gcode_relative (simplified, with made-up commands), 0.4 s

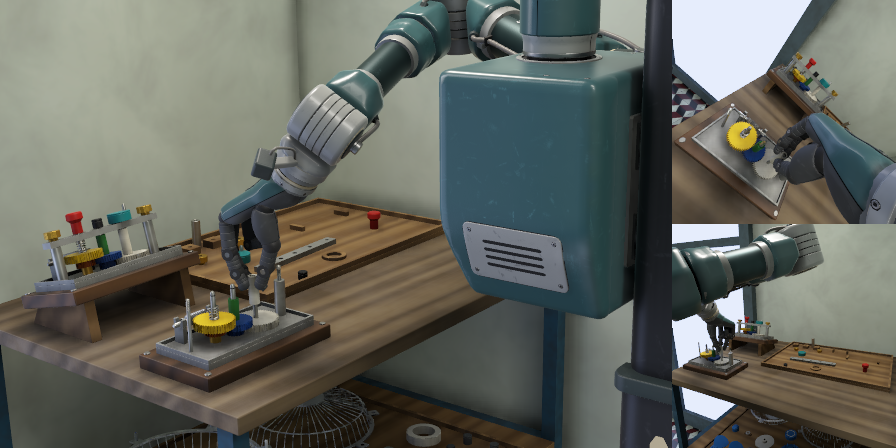R 444 31 87, 0 0 -100, 99 14 0, 5, tips 15 36 124, 24 55 126, 7 57 126, -10 41 61, -22 40 55. Camera -471 956 518, 62 -74 -27, -77 -64 -3

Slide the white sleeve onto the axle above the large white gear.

G91 G1 X-0.6 Y-0.6 Z-9.3 A0.0 B0.0 C0.0 S0.6
